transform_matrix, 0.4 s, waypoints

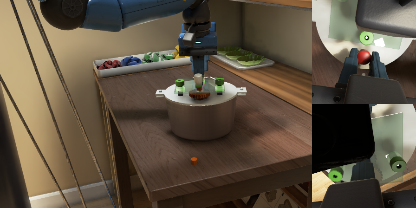R 449 -109 159, 2 4 -100, 92 -39 0, 0. L 482 -29 169, -11 -28 -95, -92 39 0, 23. Base. Camera 129 -961 447, 21 91 -36, 96 -25 -8
right matrix: 0.390 0.921 0.020 0.449 0.920 -0.390 0.042 -0.109 0.046 0.002 -0.999 0.159; gripper: 0.000
left matrix: -0.374 -0.920 -0.114 0.482 -0.878 0.391 -0.277 -0.029 0.299 -0.004 -0.954 0.169; gripper: 0.023
base: 0.000 0.000 0.000

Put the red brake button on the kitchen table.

right matrix: 0.390 0.921 0.019 0.449 0.919 -0.390 0.048 -0.110 0.052 -0.001 -0.999 0.152
left matrix: -0.367 -0.924 -0.111 0.483 -0.881 0.383 -0.277 -0.026 0.299 -0.003 -0.954 0.182; gripper: 0.000
